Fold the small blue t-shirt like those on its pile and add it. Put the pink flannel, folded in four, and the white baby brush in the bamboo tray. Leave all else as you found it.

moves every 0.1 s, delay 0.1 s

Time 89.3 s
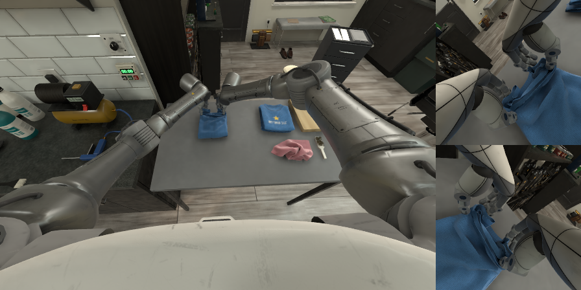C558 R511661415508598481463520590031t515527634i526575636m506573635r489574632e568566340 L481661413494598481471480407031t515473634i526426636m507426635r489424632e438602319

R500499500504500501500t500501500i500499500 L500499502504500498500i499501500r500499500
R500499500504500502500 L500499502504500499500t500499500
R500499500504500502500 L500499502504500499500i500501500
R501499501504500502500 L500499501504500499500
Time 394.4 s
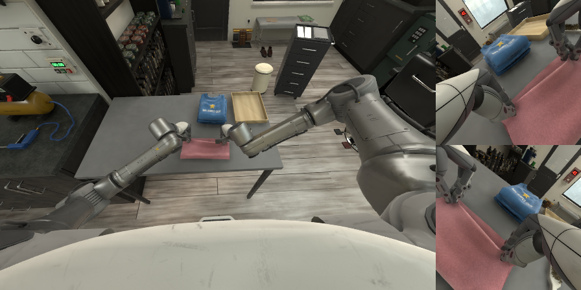C558 R512665362491600498479500598000t517541635i523558637m506556636r489552632e599571332 L465666366509600497472500404000t517459635i519449634m505446637r489449632e397627274

R502506502t503527489 L499506503t503474489
R502504501t503527489 L499504501t503474489
Rt503527489 Lt503474489
Rt503527489 Lt503474489
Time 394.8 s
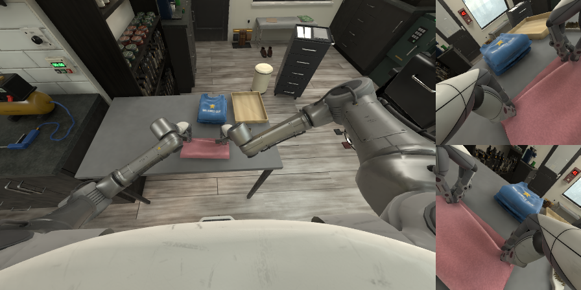C558 R511667364491600498479500598000t517541635i523558637m506557636r489552632e598573333 L465667367509600497472500404000t517459635i519450634m505446637r489449632e398627276

Rt503527489 Lt503474489
Rt503527489 Lt503474490
Rt502520492i500488495m500496497r500504500 Lt502480493i502508497m501504496r500495500
R502502500t500502497i502503499m500508499r499516501 L498503500t500498497i504494501m501491498r500485501
R501502501t498487499i502516499m500515499r500521501 L499503501500500501500t498514500i504478502m501485499r500474502
R500502502t497483500i500518500m500513499r500520500 L500502502t497518500i503474501m500482499r500482500
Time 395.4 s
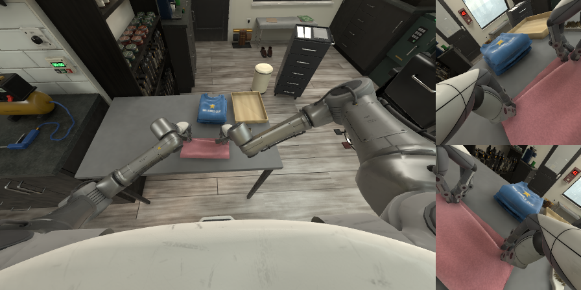C558 R512668364491600498479500598004t517541634i525560636m507561636r488562632e598573332 L465667368509600497472500404000t517459634i523448635m506440636r489439632e399627276

R500501502t497481500i500517499m500513500 L501500502t497519500i502474498m500485499r500492498
R500500502t498486499i500507499r500505499 L501500502t498514499i501482498m500492499r500497498
R500499502t498489499i500501499 L501500502t499509499i500496500m500498500
R500499502t499493500 L501500502i500502501
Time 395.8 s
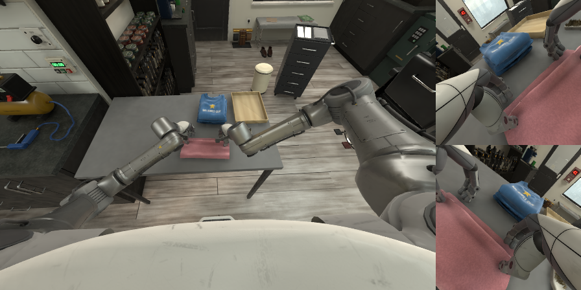C558 R512668365491600498479500598038t514523633i525578635m507576635r489577631e598573332 L465668369508600497472500404040t514478633i525419634m506423635r489424631e399627276

R500499502501501500500i500501500 L501499502i500504501
R499500503t501510499i499497499m500497499r500496500e496498502 L501499502t500501501
R499500503500500500500t502521497i499492498m500495498 L501499503t500499501i500501500
R499499503t502526495i499489498m500493498r500496500 L501499503t500497501
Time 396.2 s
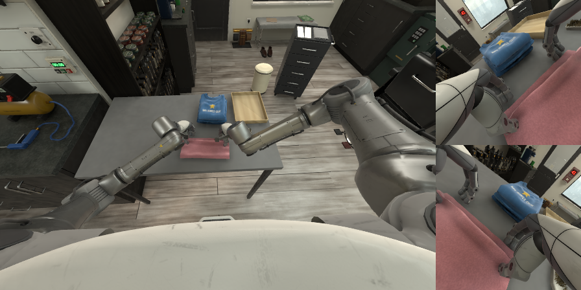C558 R511668367491600498480500598036t514524633i524576634m507575635r489575631e597573333 L465668370508600497472500404042t513481633i525423635m506423636r489423631e400627278

R500499502t499495502i501503501m500502501r500503500 L501500502t501496501
R500499501t498492503i501504502m500502502r500503500 L501499501t501495500
R500495502t499498502i500500501m500500501r500499500 L501495501t501495500
R500489503t500507498i499495499m500497499r500494500 L501489503
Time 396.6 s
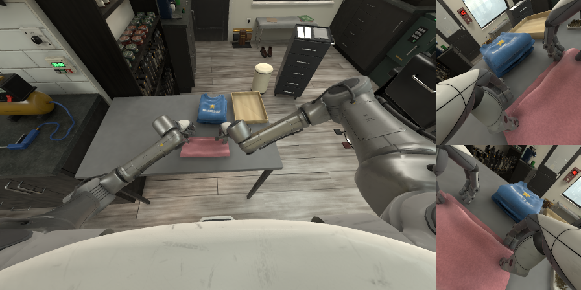C558 R511668368491600498480500598028t515530633i525574635m507574635r489576631e597572333 L466668371508600497472500404038t514478634i525423635m506423636r489423631e400626279

R500481502500498500500t500506499i500496499m500497499r500493500 L500481502t500497500
R501474500500497500500t499492502i501504501m500503501r500503500 L498474499500502500500t500499500
R502471498500495500500t498489502i501507501m500505501r500507500e506474503 L494471496500505500500
R503472496500494500500 L491472495500508500500e480481508
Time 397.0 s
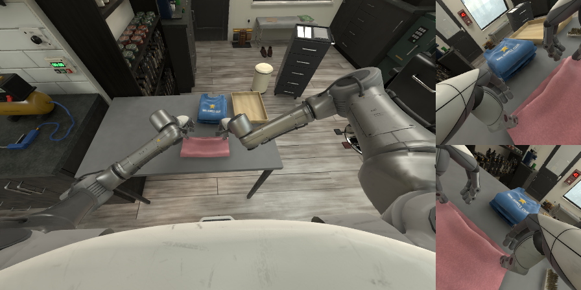C558 R511660368491600498477500597026t515531634i525572635m507573635r489573631e598567333 L465659372508600497470500405035t514475634i525423635m506423636r489423631e399624281

R503480497500495500500 L492481496500506500500e484485506
L497491498
hold
hold
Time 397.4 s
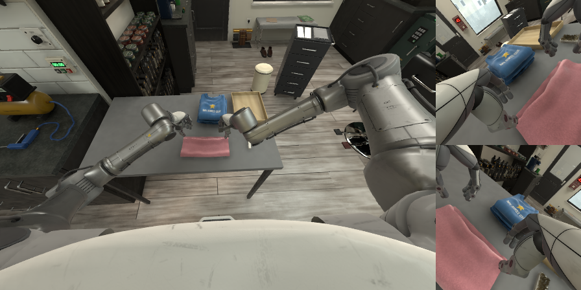C558 R512653368491600497471500596035t514525634i525577635m507576635r489577631e601559334 L463653371508600497464500407035t514475634i525423635m506423636r489423631e393619283

hold
hold
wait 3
R500499499501497499500t500498500i500502500m500502500r500502500 L497496497
R501499498501493499500 L493492495500501500500
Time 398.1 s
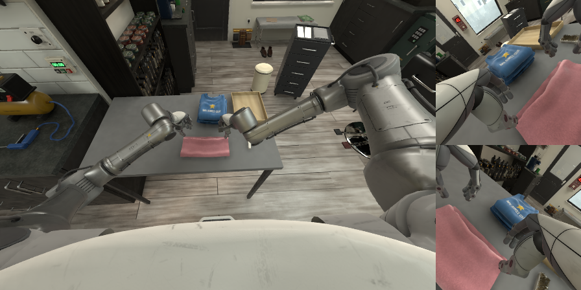C558 R512653368491600497471500596035t514525634i525577635m507576635r489577631e601559334 L463653371508600497464500407035t514475634i525423635m506423636r489423631e393619283

R501499497501489499500i500501500r500501500 L489487493500502500500
R501499496502486499500 L485484491
R502500495502484499500 L482482490500502501500
R503500495502482499500 L480482489500502501500
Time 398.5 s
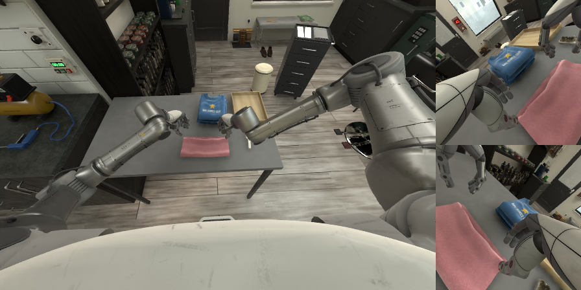C558 R512653367493600498457499590039t514524634i525578635m507578635r489579631e602558333 L458649369508600497462500407035t514474634i525423635m506423636r489423631e388616281

R502500496502481499500e503494499 L478482489500502501500
R502500496502481499500e501493500 L477483488500502501500
R502500495502481499500e501494500 L477484488500502501500
R502500495502481500500e501495500 L477486488501502501500
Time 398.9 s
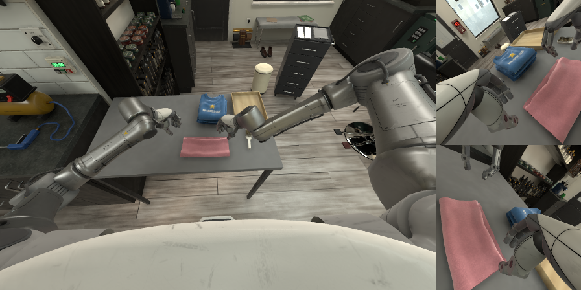C558 R513654366496600500437497578039t514524634i525578635m507578635r489579631e604555333 L451642365507600497460500408035t514474634i525423635m506423636r489423631e380610277

R502500495502481500500e501493500 L477486489
R502500495501481499500e499494501 L476486488500501501500
R502501496501481500500e498496501 L476487488500501502500
R501502496500481501500e498499501 L475487489500501502500
